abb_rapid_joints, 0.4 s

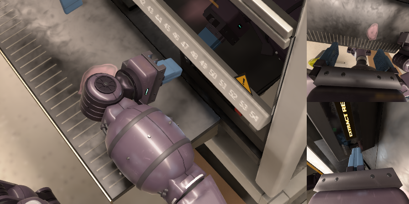R joints 82 50 -63 129 -163 96 -5, 625 -73 1089, 91 1 -41, -41 -3 -91, 0. L joints 99 62 -46 115 -71 111 -100, 527 145 1216, 0 0 -100, 0 -100 0, 94. Torso joints 191. Camera 342 -518 1969, 21 41 -89, 80 -60 -9
T_ROB_R: MoveAbsJ [82.1,50.1,-62.5,129.4,-163.3,96.3,-5.4], vmax, fine, tool0;
T_ROB_R: g_MoveTo 0.0;
T_ROB_L: MoveAbsJ [99.2,62.0,-46.3,114.8,-70.7,111.2,-99.9], vmax, fine, tool0;
T_ROB_L: g_MoveTo 94.0;
Set_torso [191.3];

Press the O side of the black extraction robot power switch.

T_ROB_R: MoveAbsJ [84.1,50.1,-65.3,128.9,-164.0,96.6,-1.6], vmax, fine, tool0;
T_ROB_L: MoveAbsJ [99.2,62.1,-46.3,114.9,-70.6,111.2,-99.9], vmax, fine, tool0;
